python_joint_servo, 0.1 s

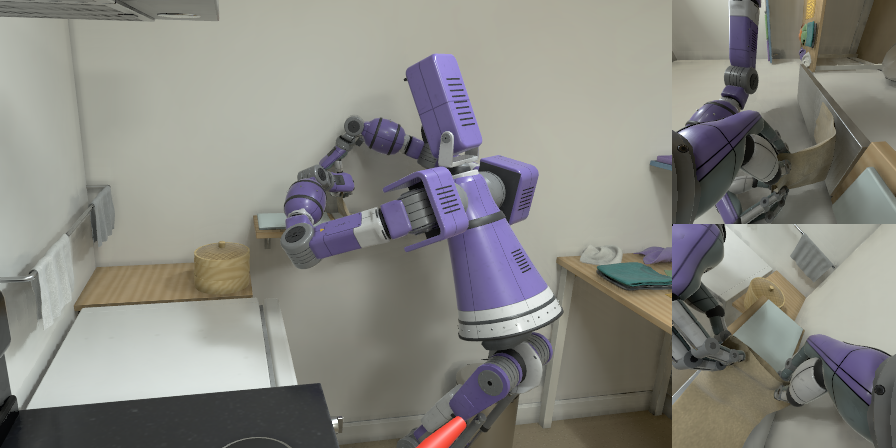R joints 121 22 -76 63 88 -82 -14, 625 -77 287, -3 -23 -97, 59 78 -20, 0, tips 15 39 125, 24 50 126, 4 50 126, -13 47 122. L joints 84 36 -47 103 99 -50 -87, 543 -25 280, 66 -54 -53, 51 83 -21, 0, tips 15 -45 121, 21 -57 125, 4 -55 124, -13 -53 122. Torso joints 448. Base. Camera -721 1261 724, 68 -68 -29, -70 -71 2
right.servo_j([2.120, 0.379, -1.318, 1.092, 1.536, -1.437, -0.251])
right.gripper.move(0.000)
right.move_thumb(0.015, 0.039, 0.125)
right.move_index(0.024, 0.050, 0.126)
right.move_middle(0.004, 0.050, 0.126)
right.move_ring(-0.013, 0.047, 0.122)
left.servo_j([1.470, 0.623, -0.821, 1.805, 1.732, -0.873, -1.514])
left.gripper.move(0.000)
left.move_thumb(0.015, -0.045, 0.121)
left.move_index(0.021, -0.057, 0.125)
left.move_middle(0.004, -0.055, 0.124)
left.move_ring(-0.013, -0.053, 0.122)
torso.move(0.448)
base.move(0.000, 0.000, 0.000)

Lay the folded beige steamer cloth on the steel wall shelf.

right.servo_j([2.107, 0.425, -1.307, 1.159, 1.533, -1.416, -0.231])
right.move_thumb(0.017, 0.058, 0.118)
right.move_index(0.020, 0.036, 0.121)
right.move_middle(0.005, 0.043, 0.123)
right.move_ring(-0.013, 0.048, 0.122)
left.servo_j([1.486, 0.623, -0.842, 1.829, 1.690, -0.873, -1.486])
left.move_thumb(0.016, -0.052, 0.119)
left.move_index(0.020, -0.048, 0.122)
left.move_middle(0.004, -0.054, 0.123)
